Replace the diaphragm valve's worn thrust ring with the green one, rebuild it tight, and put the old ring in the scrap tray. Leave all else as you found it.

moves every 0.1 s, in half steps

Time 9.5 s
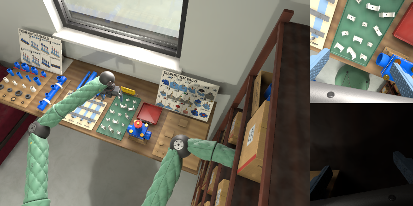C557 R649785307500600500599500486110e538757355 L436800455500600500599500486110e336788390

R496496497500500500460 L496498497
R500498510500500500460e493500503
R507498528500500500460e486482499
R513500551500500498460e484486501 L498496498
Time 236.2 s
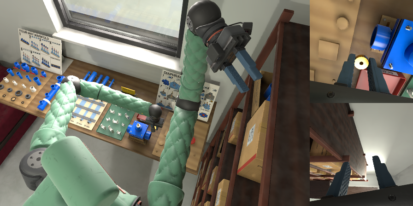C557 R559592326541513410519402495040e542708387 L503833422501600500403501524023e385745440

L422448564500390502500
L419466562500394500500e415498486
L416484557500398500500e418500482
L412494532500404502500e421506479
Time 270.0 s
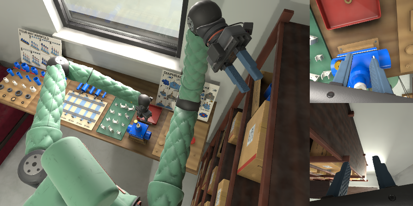C557 R559592327541513410519402495040e543708387 L487829435500600500569500428031e378711444

L599514450500408500500
L595526443502408500500
L595534441502406498500
L599542440500402498500
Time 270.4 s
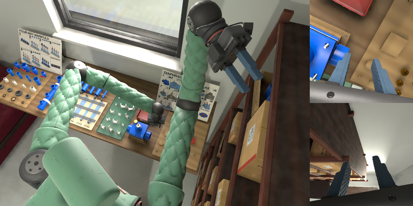C557 R559592326541513410519402495040e542708387 L511836423500600500600500497038e398720445

L604544439500400498500e607572484
L604544439500398500500e608570478
L604542439500398500500
L604544439500400498500
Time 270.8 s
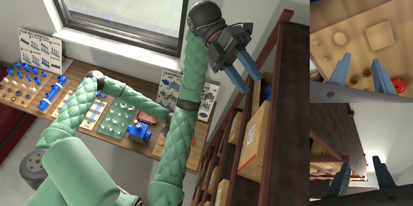C557 R559593326541513410519402495040e542708387 L533846410499600499575501566038e420735440

L592540444502410498500
L574536453502424498500
L549538469502450498500
L525540485500472498500
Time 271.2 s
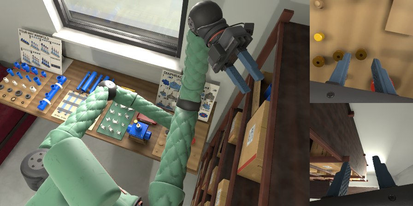C557 R559593326541513410519402495040e542708387 L547855401500600500537500593038e435747433

L507528495500488500500
L500512498
L500502500
hold
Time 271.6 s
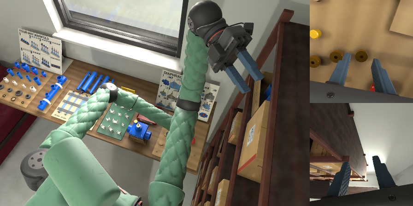C557 R559593326541513410519402495040e542708387 L548858401500600500534500594038e437751432

hold
L498496498
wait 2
L496498499
hold
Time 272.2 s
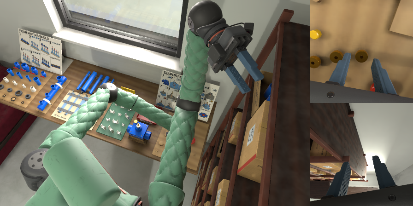C557 R559593326541513410519402495040e542708387 L547858401500600500534500594038e437751432

L496496499
hold
hold
hold
L500518498
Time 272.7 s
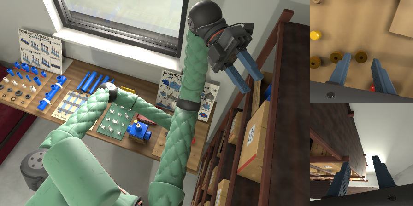C557 R559593326541513410519402495040e542708387 L547858401500600500534500594038e436750432

L500536498
L498530498
L498508498500500498477
L498500500
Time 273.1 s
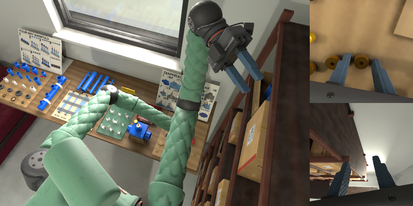C557 R559593326541513410519402495040e542708387 L547863401500600500534500594038e437754431

hold
hold
L498492498
L498472498500498500500e506486503
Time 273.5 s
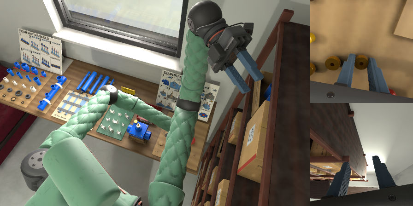C557 R559592326541513410519402495040e542708387 L547864401500600500534500594023e437754431

L492452498500490500491
L469444502500462500500
L442450505500432500500
L423452508500410500500
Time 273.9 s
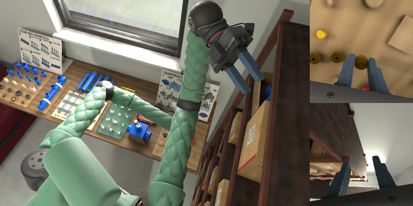C557 R560593326541513410519402495040e542708387 L541853402501600500507500600023e429749435

L413452508500398502500
L409452509500392502500
L411450509500388500500e400508509
L409450507500388500500e399508505
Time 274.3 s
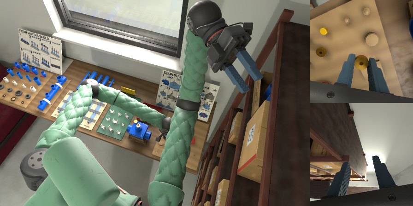C557 R559592326541513410519402495040e542708387 L523843404501600500435500576023e408750438

L407450507500386502500e396506502
L407452507500384502500e397510496
L409448509500382500500e396508492
L409454509500386500500e397510486
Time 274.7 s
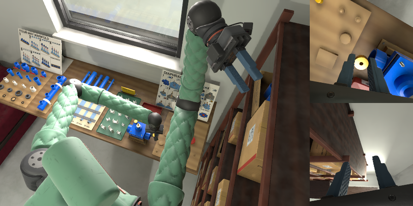C557 R559592326541513410519402495040e542708387 L505834406501600500401500512023e384751438

L405460508498386502500e396508482
L419474507498402502500
L440490503500430502500
L465500501500458502500
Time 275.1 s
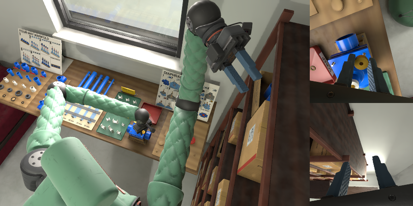C557 R558592326541513410519402495040e542708387 L485827409500600500423500436023e364752434

L488504500500482500500
L500502498
hold
hold
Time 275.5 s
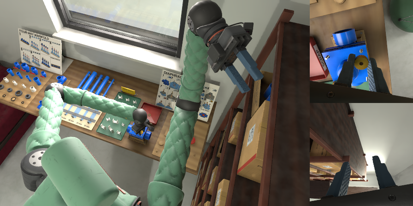C557 R559592326541513410519402495040e543708387 L484828409500600500428500430023e362753433

hold
hold
hold
L503498496
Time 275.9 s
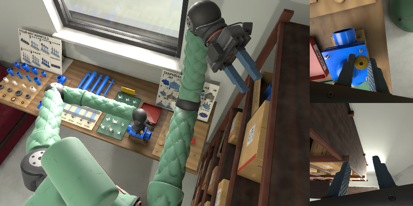C557 R558592326541513410519402495040e542708387 L483828409501600500428500430023e362753433

L505498497
hold
hold
hold
L501500496
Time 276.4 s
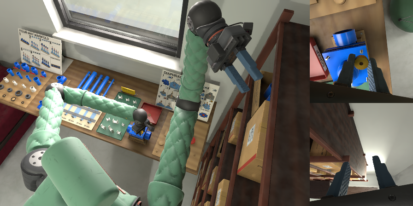C557 R559592326541513410519402495040e542708387 L484829409500600500428500430023e362753433

L501512496
L501528496
L500534498
L500530498e511510498
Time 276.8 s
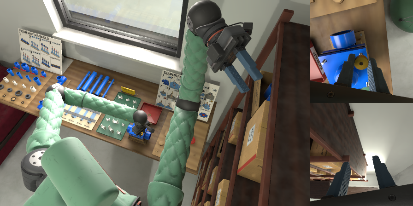C557 R559592326541513410519402495040e542708387 L484833409500600500428500430023e362756432

L500524498
L501516496
L501510496
L503504496
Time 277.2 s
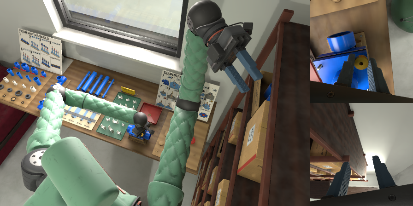C557 R559592326541513410519402495040e542708387 L484838409500600500428500430023e363757432

hold
L501500496
hold
hold
L501500496500546500500
